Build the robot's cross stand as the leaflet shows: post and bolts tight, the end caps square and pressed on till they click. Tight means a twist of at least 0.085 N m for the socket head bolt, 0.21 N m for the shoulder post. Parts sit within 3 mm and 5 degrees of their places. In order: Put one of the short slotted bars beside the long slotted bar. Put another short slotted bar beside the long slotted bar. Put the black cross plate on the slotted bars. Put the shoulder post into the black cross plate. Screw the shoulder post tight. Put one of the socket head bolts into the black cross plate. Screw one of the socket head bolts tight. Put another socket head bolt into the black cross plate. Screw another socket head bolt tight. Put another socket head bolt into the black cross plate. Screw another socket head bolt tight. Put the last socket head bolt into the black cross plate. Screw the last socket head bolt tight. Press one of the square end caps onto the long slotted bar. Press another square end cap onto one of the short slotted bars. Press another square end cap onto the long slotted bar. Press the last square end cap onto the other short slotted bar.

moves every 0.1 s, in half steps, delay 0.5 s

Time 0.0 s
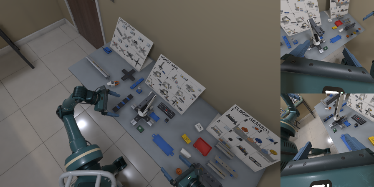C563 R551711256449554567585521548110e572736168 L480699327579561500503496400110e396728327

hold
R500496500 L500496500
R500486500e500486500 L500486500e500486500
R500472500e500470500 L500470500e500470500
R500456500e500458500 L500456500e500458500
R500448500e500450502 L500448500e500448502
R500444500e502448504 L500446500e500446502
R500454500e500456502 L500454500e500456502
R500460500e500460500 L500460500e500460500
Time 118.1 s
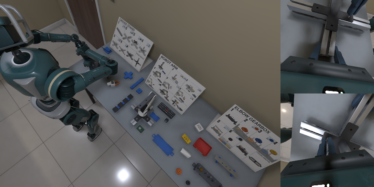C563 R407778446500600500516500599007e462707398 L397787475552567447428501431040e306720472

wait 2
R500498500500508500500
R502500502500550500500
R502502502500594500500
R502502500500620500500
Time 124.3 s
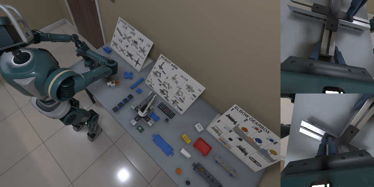C563 R408779447500600500518500598007e462707397 L397787476552567447428501430040e306720472

R500500502500626500500
R500500502500626500500
R500500502500626500500
R500498502500620502500
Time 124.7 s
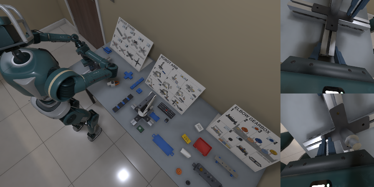C563 R408779447500600500588500547007e461713395 L397787476552567447429501430040e306720472

R500498502500592502500
R500498502500558500500
R500498502500528500500
hold
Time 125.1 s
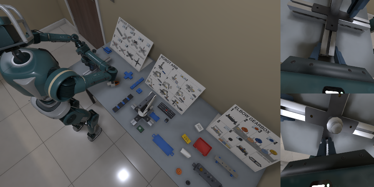C563 R408779446500600500592500460007e460719393 L397787476552567447429501430040e306720472

hold
R500498502502500500511
hold
hold
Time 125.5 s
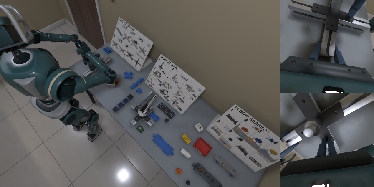C563 R408779446500600500548500412007e458724391 L397787476552567447428501430040e306720472

hold
R500500498500490500500
R500502498500450500500
R500502500500404500500
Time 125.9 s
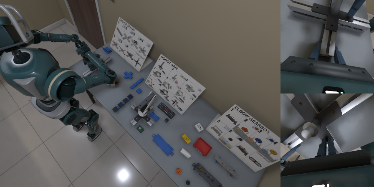C563 R408779447500600500543500410011e457724390 L397787476552567447428501430040e306720472

R500500500500380500500
R500498500500374500500
R498500500502374500500
R500500500502374500500
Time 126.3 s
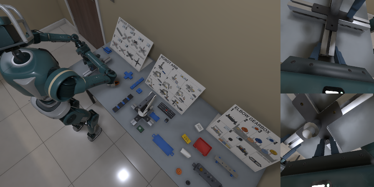C563 R408779447500600501545501411018e458724390 L397787476552567447428501430040e306720472

R500500498502374498500
R500500500500374498500
R498500500500374500500
R500500500500376500500
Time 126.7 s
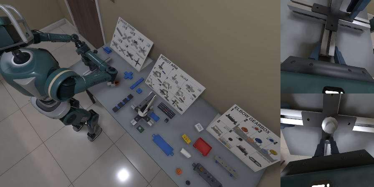C563 R408779447500600500594500467018e460718393 L397787476552567447428501430040e306720472

R500500500502376500500
R500500500500374500500
R500498500500374500500
R500500500500374500500
